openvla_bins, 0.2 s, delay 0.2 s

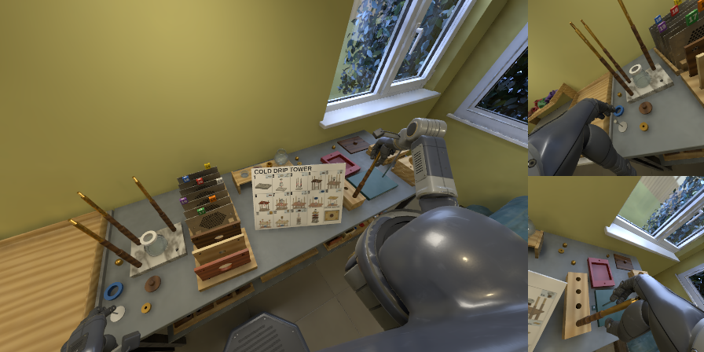R 464 -65 727, 0 70 72, 20 -70 68, 29, tips 15 25 124, 24 69 125, 6 69 125, -10 41 66, -21 39 60. L -384 404 457, -9 62 78, 67 62 -42, 96, tips 15 12 123, 21 -106 124, 4 -106 125, -13 -107 122, -28 -104 102. Base. Head -26 46. Camera 784, 0 -70 -72

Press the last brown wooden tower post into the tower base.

128 129 130 128 128 128 78 128 128 128 128 128 128 128 128 128 128 128 128 128 128 128 128 128 128 128 128 128 255 128 128 128 128 128 128 128 128 128 128 128 128 128 128 128 128 128 128 128 128
